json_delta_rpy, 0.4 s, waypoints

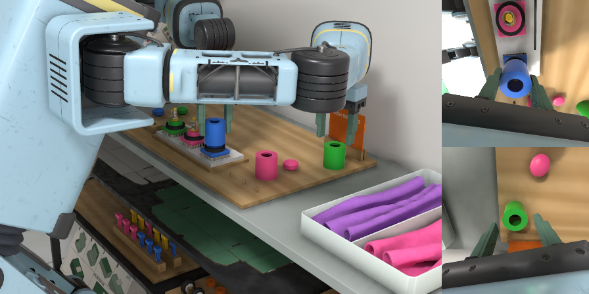R 585 -249 86, 1 0 -100, -26 97 0, 63. L 380 -82 93, 0 -1 -100, 95 -31 0, 47. Base. Camera -384 -1217 612, 52 76 -38, 82 -57 0

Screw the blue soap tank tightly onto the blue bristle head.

{"right": {"position": {"x": 0.3, "y": 0.1, "z": -0.1}}, "left": {"position": {"x": 0.8, "y": 0.1, "z": -2.2}, "rotation": {"roll": 0.3, "pitch": -0.5, "yaw": -49.2}, "grip": 0.33}, "base": {"forward": 0.0, "left": -0.1, "turn_left": 0.0}}
